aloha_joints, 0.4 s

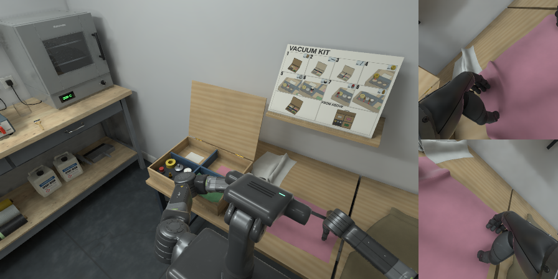R joints 83 45 -79 116 46 -81 69, 519 -148 20, -2 0 -100, 100 3 -2, 58, tips 15 10 124, 21 83 125, 4 84 126, -13 84 121, -28 86 109. L joints 75 36 -68 116 40 -92 68, 511 103 23, -2 0 -100, -100 3 2, 59, tips 15 -10 124, 21 -84 126, 4 -83 125, -12 -84 121, -28 -86 109. Torso joints 188. Base. Camera -151 -108 903, 63 49 -60, 58 -81 -6
[1.300, 0.623, -1.195, 2.019, 0.706, -1.601, 1.181, 0.61, 0.015, -0.010, 0.124, 0.021, -0.084, 0.126, 0.004, -0.083, 0.125, -0.012, -0.084, 0.121, -0.028, -0.086, 0.109, 1.456, 0.785, -1.382, 2.023, 0.810, -1.417, 1.208, 0.61, 0.015, 0.010, 0.124, 0.021, 0.083, 0.125, 0.004, 0.084, 0.126, -0.013, 0.084, 0.121, -0.028, 0.086, 0.109, 0.188, 0.000, 0.000, 0.000]

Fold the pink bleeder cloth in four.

[1.291, 0.624, -1.200, 2.018, 0.693, -1.590, 1.182, 0.61, 0.015, -0.010, 0.124, 0.021, -0.084, 0.126, 0.004, -0.083, 0.125, -0.012, -0.084, 0.121, -0.028, -0.086, 0.109, 1.445, 0.785, -1.387, 2.026, 0.795, -1.410, 1.214, 0.60, 0.015, 0.010, 0.124, 0.021, 0.083, 0.126, 0.004, 0.083, 0.126, -0.013, 0.083, 0.122, -0.028, 0.086, 0.109, 0.188, 0.000, 0.000, 0.000]
